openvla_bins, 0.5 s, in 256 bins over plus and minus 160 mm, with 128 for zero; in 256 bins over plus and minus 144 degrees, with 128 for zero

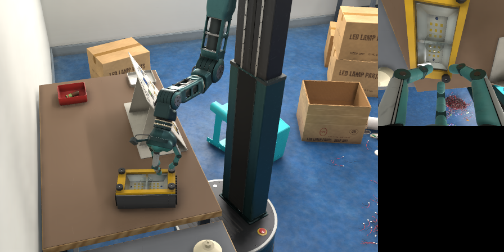R -91 139 1510, 0 81 58, 36 -54 76, 40, tips 0 -28 153, 24 14 153, -25 14 153. Base. Camera 1117, 0 -81 -58

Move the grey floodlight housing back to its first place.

118 128 125 128 96 105 152 128 107 128 146 138 128 111 138 128 128 128 128
